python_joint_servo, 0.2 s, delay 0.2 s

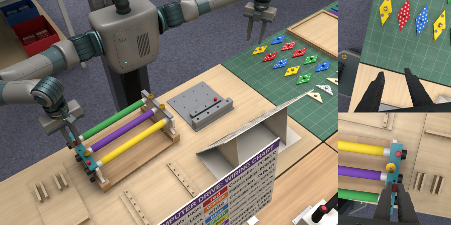R joints 118 64 -93 104 -73 108 33, 523 -423 1066, 0 0 -100, 15 -99 0, 12. L joints 121 83 -89 117 109 -116 -21, 397 498 1060, 0 0 -100, 87 50 0, 45. Torso joints 601. Base. Camera 1224 -378 1902, -58 28 -76, 49 87 -6
right.servo_j([2.052, 1.122, -1.631, 1.811, -1.276, 1.879, 0.577])
right.gripper.move(0.012)
left.servo_j([2.117, 1.445, -1.557, 2.044, 1.909, -2.027, -0.372])
left.gripper.move(0.045)
torso.move(0.601)
base.move(0.000, 0.000, 0.000)

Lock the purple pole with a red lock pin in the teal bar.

right.servo_j([2.032, 1.132, -1.635, 1.831, -1.288, 1.858, 0.582])
right.gripper.move(0.000)
